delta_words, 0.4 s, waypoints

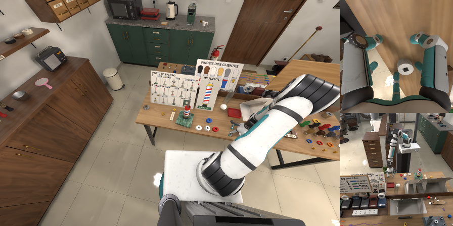R 546 869 353, -2 100 0, 100 2 8, 104, tips 0 -60 147, 57 -18 147, 35 48 147, -35 48 147, -57 -19 147. Base. Camera 888, 0 84 54, 100 0 0

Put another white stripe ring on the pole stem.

R down 4 tipaway 0 close 4t500503500i497500500m498497500r502497500l503502500 B500500500
